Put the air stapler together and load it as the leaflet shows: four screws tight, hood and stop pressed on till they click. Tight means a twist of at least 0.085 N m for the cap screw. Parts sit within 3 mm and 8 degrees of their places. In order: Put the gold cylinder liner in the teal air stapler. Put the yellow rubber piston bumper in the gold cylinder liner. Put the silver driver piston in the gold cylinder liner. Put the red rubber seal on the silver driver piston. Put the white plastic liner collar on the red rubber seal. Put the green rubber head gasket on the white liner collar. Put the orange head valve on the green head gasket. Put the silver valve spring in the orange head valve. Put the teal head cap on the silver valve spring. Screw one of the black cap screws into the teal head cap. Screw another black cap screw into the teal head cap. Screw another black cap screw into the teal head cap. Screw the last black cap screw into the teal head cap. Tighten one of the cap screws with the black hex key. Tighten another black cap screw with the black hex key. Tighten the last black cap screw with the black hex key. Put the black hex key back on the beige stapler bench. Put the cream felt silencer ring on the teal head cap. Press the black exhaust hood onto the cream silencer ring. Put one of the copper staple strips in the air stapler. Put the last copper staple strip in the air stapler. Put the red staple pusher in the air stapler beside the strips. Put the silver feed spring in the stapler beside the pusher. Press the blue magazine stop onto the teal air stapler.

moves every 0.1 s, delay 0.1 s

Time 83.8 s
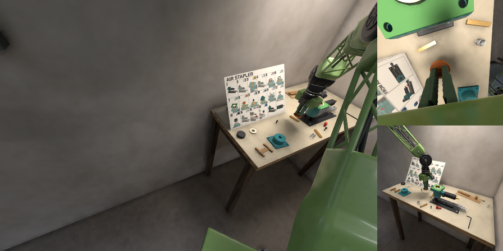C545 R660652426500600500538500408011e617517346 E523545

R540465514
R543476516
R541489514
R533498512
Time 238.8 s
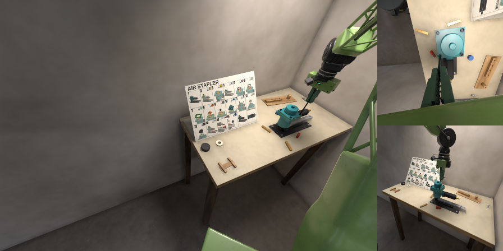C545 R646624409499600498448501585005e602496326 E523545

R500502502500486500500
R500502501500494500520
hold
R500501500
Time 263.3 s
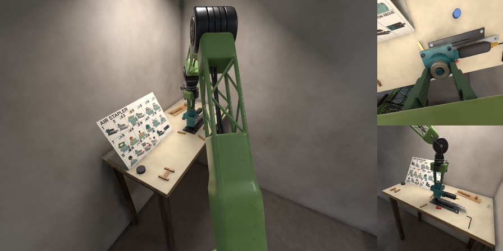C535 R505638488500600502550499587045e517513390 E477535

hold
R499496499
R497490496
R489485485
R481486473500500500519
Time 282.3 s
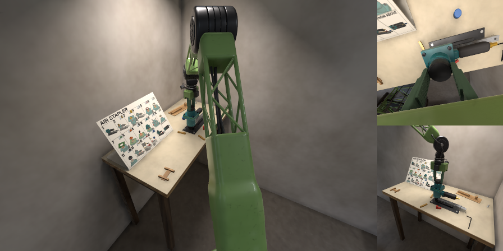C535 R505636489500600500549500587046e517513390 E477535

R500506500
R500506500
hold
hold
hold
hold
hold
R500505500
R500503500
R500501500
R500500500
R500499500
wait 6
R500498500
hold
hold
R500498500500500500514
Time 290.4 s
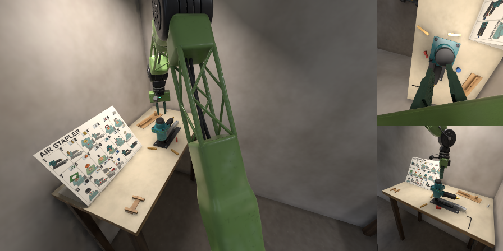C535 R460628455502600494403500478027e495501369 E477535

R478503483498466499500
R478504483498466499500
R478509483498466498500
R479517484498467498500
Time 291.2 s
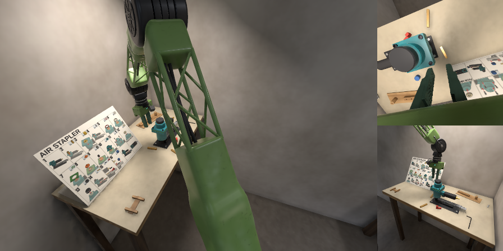C535 R442641441512599496463500407027e479504367 E477535

R493550495500488499500
R495544497500493499500
R498535499
R499528499
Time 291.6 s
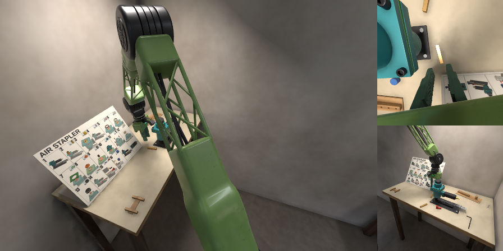C535 R438662439514599498483500402027e470514374 E477535

R501519500
R500512500
R500505500
hold
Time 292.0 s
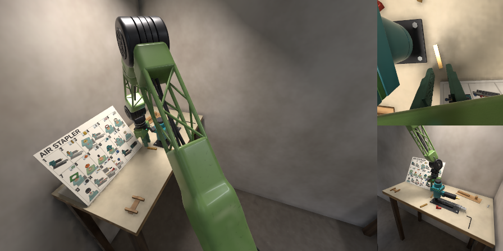C535 R438672438514599498483500401027e467519378 E477535

R500500500
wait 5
R499500499
hold
R500500500
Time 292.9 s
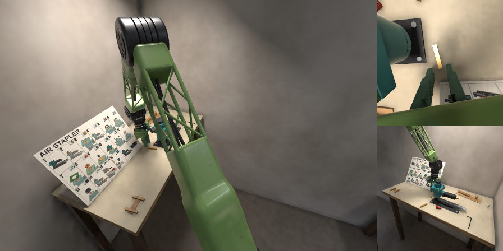C535 R438672438514599498483500401027e467519379 E477535

hold
hold
R500504500
R500509500
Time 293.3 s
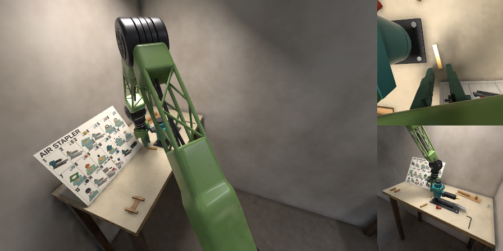C535 R438672438514599498483500401027e467519379 E477535

R499516500
R499519500
R500515500
R500508500
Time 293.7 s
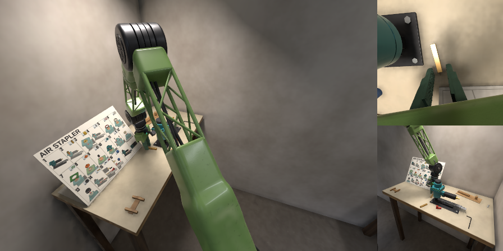C535 R438679438514599498483500401027e465522381 E477535

hold
hold
hold
R500500500500499500473
hold
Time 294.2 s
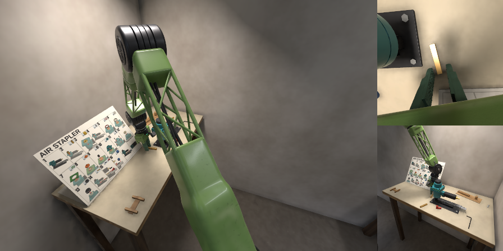C535 R438680438514599498483500401027e465524382 E477535

hold
hold
hold
hold
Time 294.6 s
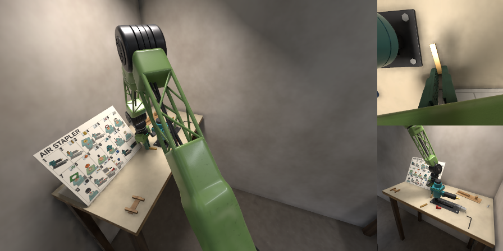C535 R438680438514599498484500401010e465524382 E477535

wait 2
R500495500
R500488500
R501474501500502500500
R502461504500503500500
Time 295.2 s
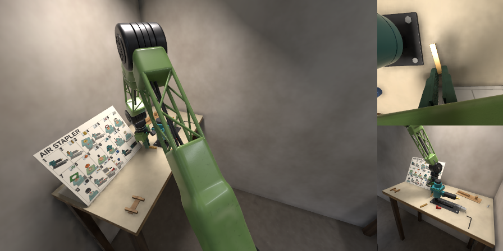C535 R438677438514599498483500401010e465522381 E477535

R503450506500504500500
R503445508500505500500
R503442509500506500500
R504442511500508500500
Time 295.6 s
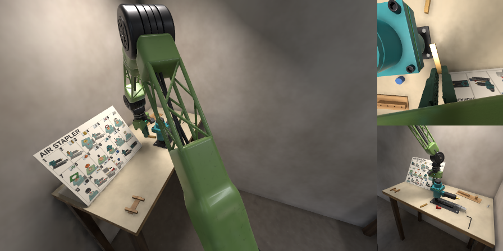C535 R439655441514599497477501403010e472512374 E477535

R506446516499511500500
R509453523499516500500
R513467533500522500500
R515481541500527500500
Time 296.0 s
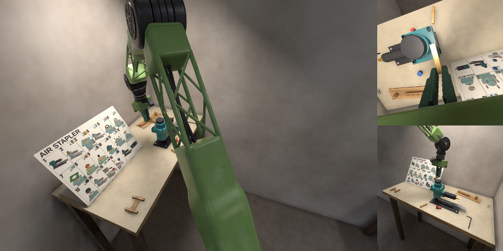C535 R442633449513599494458500409010e479505369 E477535

R517496547500531500500
R518506549500533500500
R518517548500533500500
R517525547500531500500
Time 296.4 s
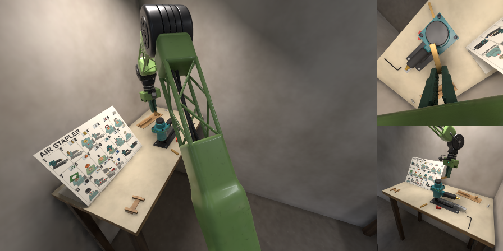C535 R449631469509599489422500437010e484512380 E477535

R516532547500530500500
R516535546501530500500
R516536546501530500500
R516535545501530500500
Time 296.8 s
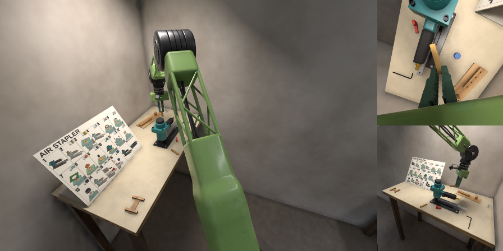C535 R457646491503599486401500483010e489532402 E477535

R516537546500530500500
R516536544500529500500
R513533538501525500500
R510527529501519500500
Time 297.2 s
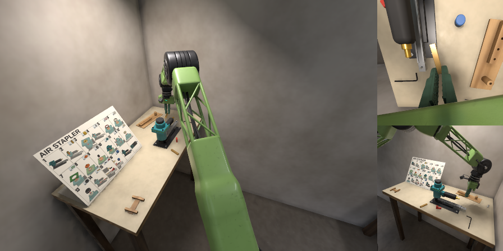C535 R463659507497599485402501521010e492546414 E477535

R505519517501511500500
R502511507501505500500
R501504501
hold
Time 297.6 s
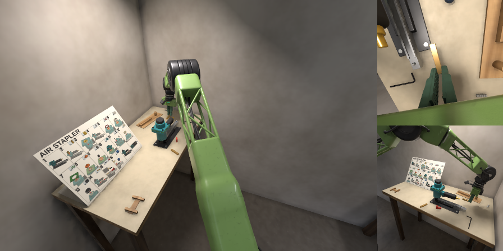C535 R465666514495599487406500535010e495556420 E477535

hold
hold
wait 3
R505501498
R511502496
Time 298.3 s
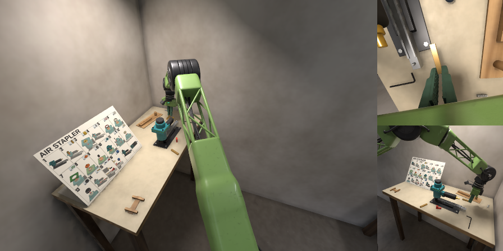C535 R466667513495599487406500535010e495556420 E477535

R517502495
R520502494
R522503492
R521502491
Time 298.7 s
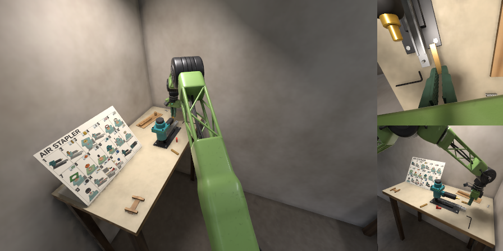C535 R473668511495599487406500535010e498553419 E477535

R516502491
R509502488
R501502485
R496501483
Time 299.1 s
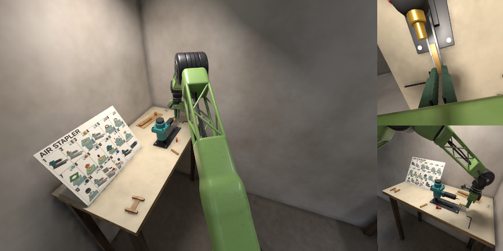C535 R479669506495599487406500535010e502548417 E477535

R494502483
R494503483
R495504485
R496504488
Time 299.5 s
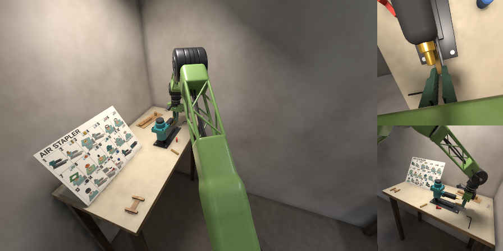C535 R476670499495599487406500535010e501544414 E477535

R497505491
R497504495
R498503497
R499503498
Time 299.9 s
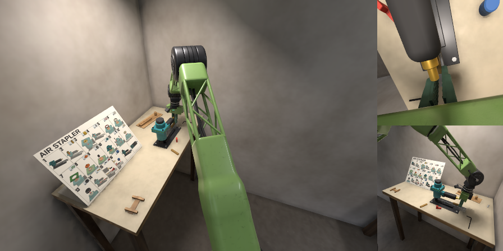C535 R475672496495599487406500535010e500542412 E477535

hold
hold
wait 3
R500500500500500500514
R500500500500500500506
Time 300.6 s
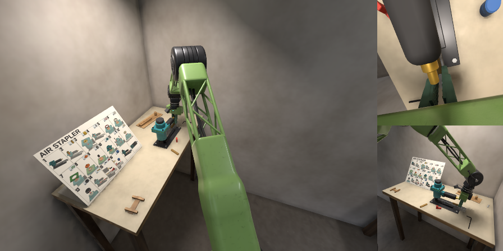C535 R475672495495599487406500535010e500542413 E477535

hold
hold
hold
hold
R500496500
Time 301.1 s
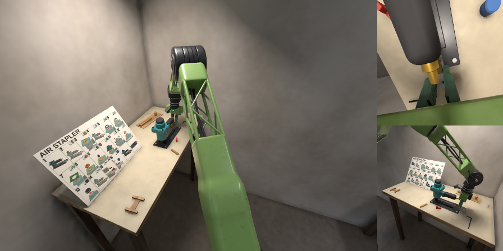C535 R475672495495599487406500535016e500542412 E477535

R500489500
R500479499
R500471499
R500466498500499500500
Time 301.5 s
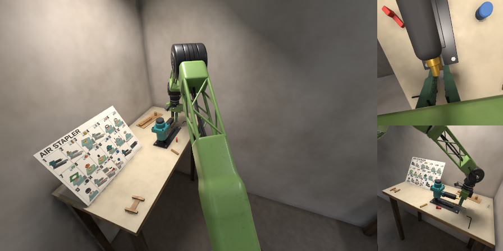C535 R475666495495599487406500535016e500540411 E477535

R501464495500498500500
R503467485501493500500
R505470472502486500511
R507475459502480499500
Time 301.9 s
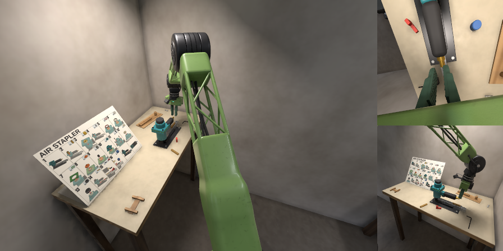C535 R476652491496599488404500528016e501531404 E477535

R508481450502476499500
R509485445503473500500
R509488444503472500500
R509495445503473500500
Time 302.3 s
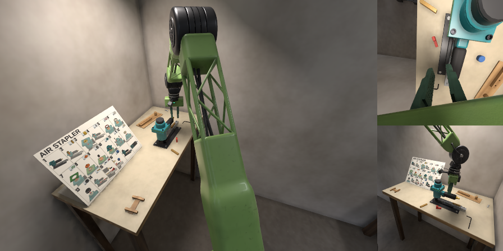C535 R479644469500600492400500491027e502513388 E477535

R508505448502475500500
R507518452502477500500
R506531457502478501500
R506539459501480501500
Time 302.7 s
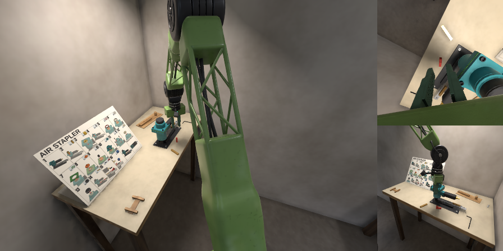C535 R482648448502600497410501456027e503502374 E477535

R506541461501481501500
R505540462501481501500
R505536465501483501500
R503527474501488501500
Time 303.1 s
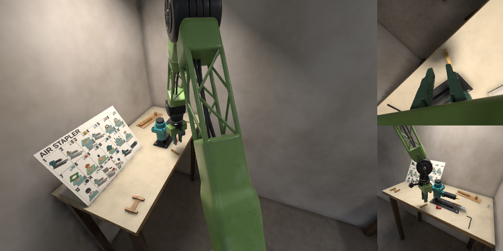C535 R485666431501600499426500432027e502503374 E477535

R502517484501492501500
R501508493
hold
hold
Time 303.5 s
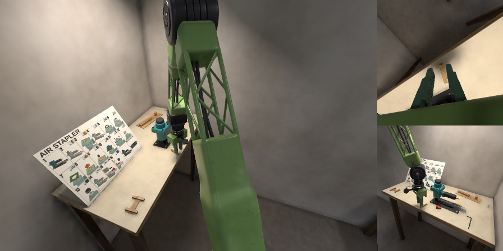C535 R485672425500600501434501425027e500505377 E477535

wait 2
R500504500
R499510500
R499517500
R499519500
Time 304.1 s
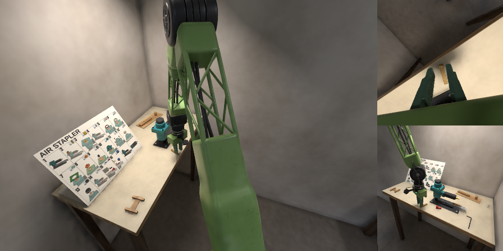C535 R485674425500600501433500425027e500506378 E477535

R499515500
R499508500
R500503500
hold
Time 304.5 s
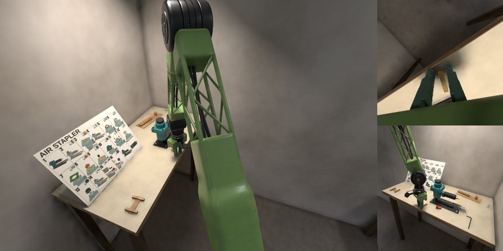C535 R485680425500600500433500425027e498510383 E477535

hold
R500500500
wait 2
R500500500500500500473
hold
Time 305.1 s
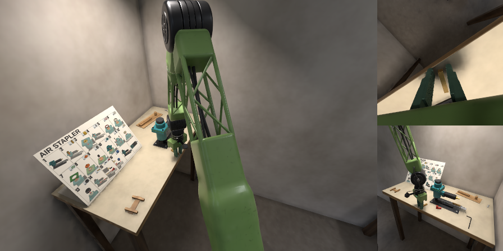C535 R485680425500600501433500425026e498510383 E477535

hold
hold
hold
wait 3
R500495500
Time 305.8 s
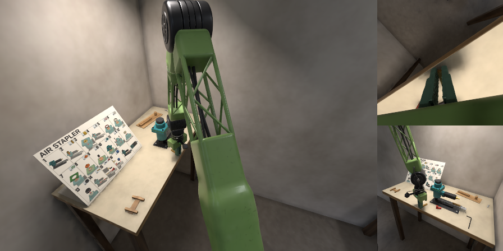C535 R485680425500600501433500425010e498510383 E477535

R500487501500499500500
R500472505499496500500
R500460511499493499500
R499449517499489499500
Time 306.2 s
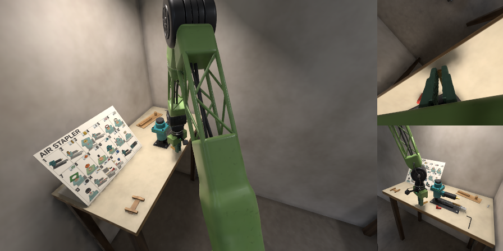C535 R485670427500600500438500422010e501504376 E477535

R499445521499486498500
R499445525499483498500
R499448530499481498500
R499455538499476497500
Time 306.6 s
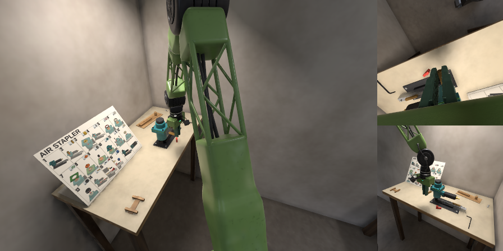C535 R484649436503600499455500411010e504497367 E477535

R499466544499471496500
R498482550499468495500
R498496553500466495500
R498507555501466496500
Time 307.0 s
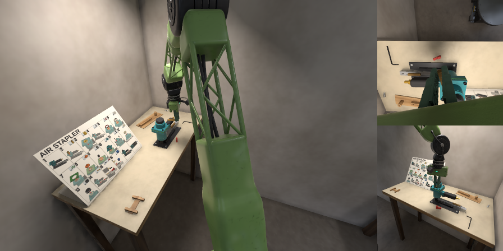C535 R484636455509600499496500400010e504498369 E477535

R499511555501465496500
R498513556502465496500
R497514555503465496500
R498514555504465496500
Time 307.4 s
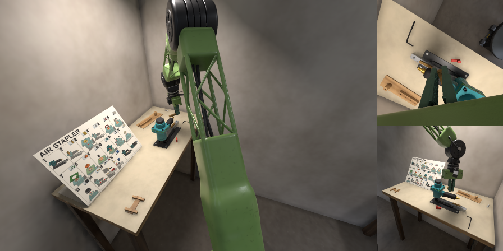C535 R483640478513599506546499411010e501509382 E477535

R497515556504466497500
R497520554504467497500
R496527550504469498500
R496535541504474499500
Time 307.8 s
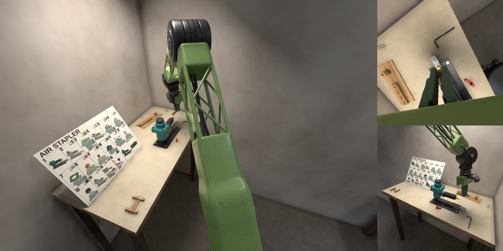C535 R482647501512598517582499443010e500521395 E477535

R498541530503481499500
R499537517502489499500
R499530508501495500500
R500519502
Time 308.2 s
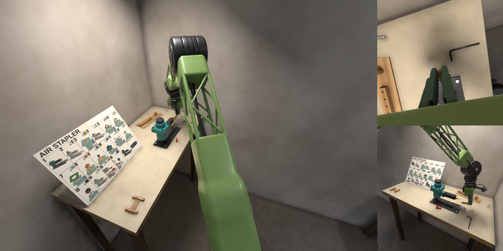C535 R481663512509597522594500465010e499535407 E477535

R500512501
hold
hold
hold
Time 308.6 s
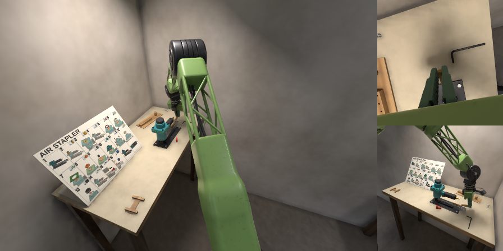C535 R481666512508597522594500465010e499536408 E477535

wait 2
R500502499
R499503497
R498504495
R497503493
R496503491498500501500
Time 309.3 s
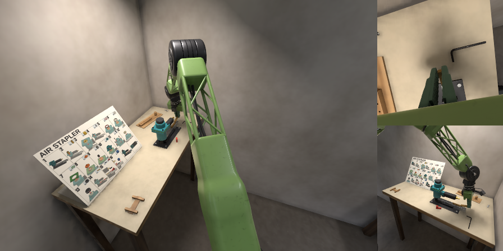C535 R481667511508597522594500465010e498536408 E477535

R496502489497500501500
R496502488496500501500
R495502487496500501500
R495502487496500501500
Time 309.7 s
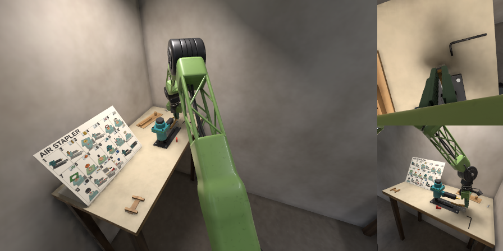C535 R479668507507598519594500465010e498535407 E477535

R496502488496500502500
R496503490493500503500
R497505492490500504500
R497507494490500504500
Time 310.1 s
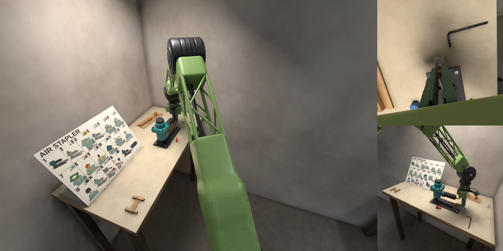C535 R477669502505599512594500465010e497535407 E477535

R498506494492500503500
R499505495495500502500
R499504496
R499503495
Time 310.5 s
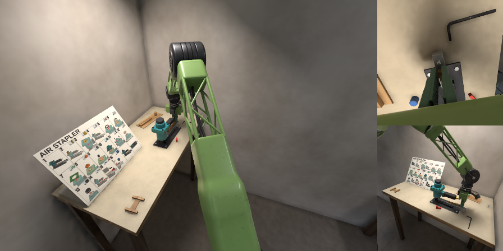C535 R476672499500600500594500465010e499538410 E477535

R498502494
R498500494
R498500496
hold
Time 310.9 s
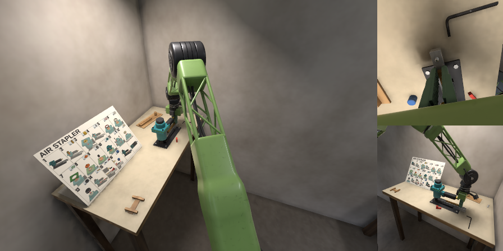C535 R476673497500600500594500465010e498538409 E477535

hold
hold
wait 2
R500500499500500500514
R500500499500500500506
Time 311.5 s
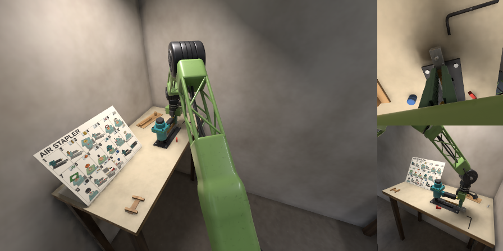C535 R475673496500600500594500465010e498537409 E477535

hold
hold
hold
hold
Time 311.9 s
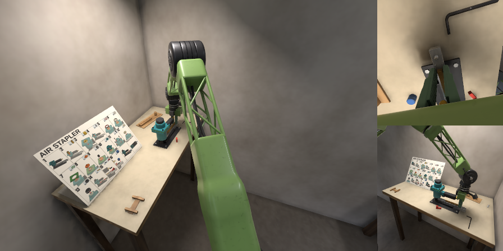C535 R475673496500600500594500465016e498537409 E477535

R500494501
R500487501
R500476500
R500468499500501500500
R501464496500506499500
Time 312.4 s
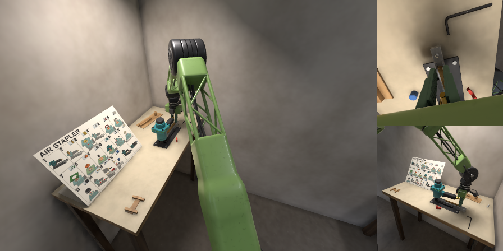C535 R475668496500600500594500465016e498535407 E477535

R502466493499512499511
R502471488499521499500
R503476483499529498500
R504483480498534498500
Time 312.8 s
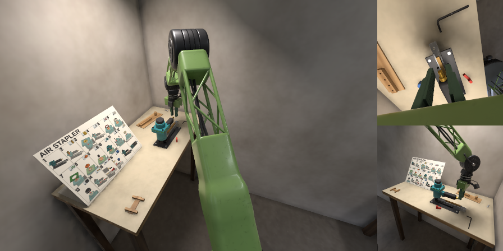C535 R476653493501600499586499449027e500526400 E477535

R504489480497535498500
R504494480497535498500
R503496480497535498500
R504497479497535499500
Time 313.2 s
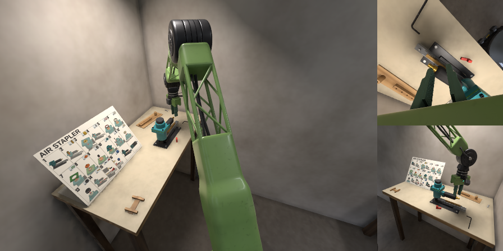C535 R477648485503600496550495413027e501520395 E477535

R503497480497535500500
R502497479497536500500
R502498480497536500500
R503498480497535500500
